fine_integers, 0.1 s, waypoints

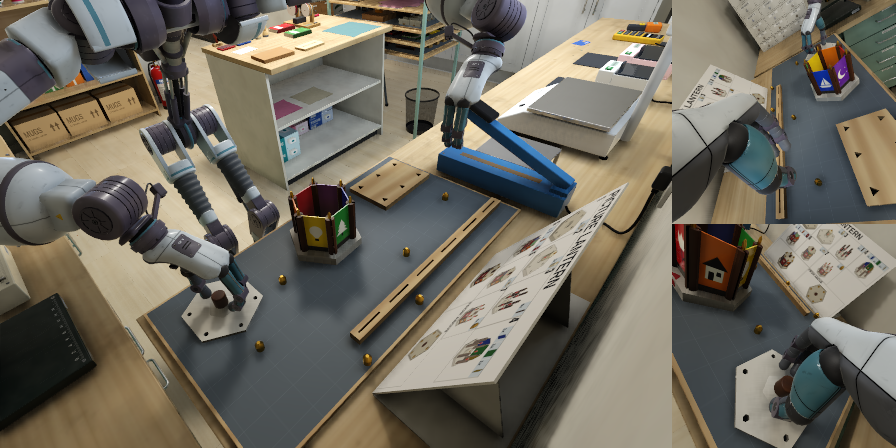R 654 -313 48, 0 0 -100, 86 51 0, 47, tips 21 24 153, 30 92 154, 5 92 154. L 790 275 194, 0 0 -100, -27 96 0, 26, tips 21 -34 153, 30 -81 154, 6 -81 154. Base. Camera 1161 -437 610, -57 49 -66, 70 71 -7
65430,-31316,4754,-15508,-27311,-6,4705,2133,2440,15288,2969,9190,15443,532,9180,15438,79024,27547,19390,4254,-31122,49,2638,2120,-3442,15332,3003,-8108,15433,567,-8131,15447,0,0,0

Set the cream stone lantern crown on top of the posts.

65376,-31401,4754,-15515,-27314,-8,4233,2133,2840,15288,2969,8890,15442,532,8880,15438,78978,27517,19375,4271,-31073,43,2724,2127,-3414,15356,3004,-8101,15500,562,-8059,15449,-5,-5,-1
